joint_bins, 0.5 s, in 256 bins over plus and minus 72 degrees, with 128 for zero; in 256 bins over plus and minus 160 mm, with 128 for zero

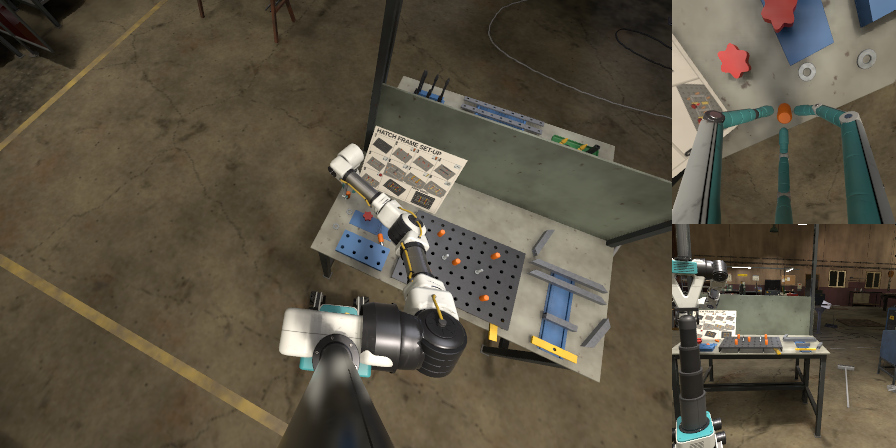R joints 54 3 -66 59 49 -87 -55, 646 9 884, 0 0 -100, -24 97 0, 35, tips 0 -24 200, 21 12 199, -20 11 200. Torso joints 540. Base. Camera 32 2 2039, 36 4 -93, 11 -99 0

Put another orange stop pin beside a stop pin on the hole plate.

127 127 127 124 128 131 126 52 128 129 128 128 128 128 128 128 128 128 128 128 128
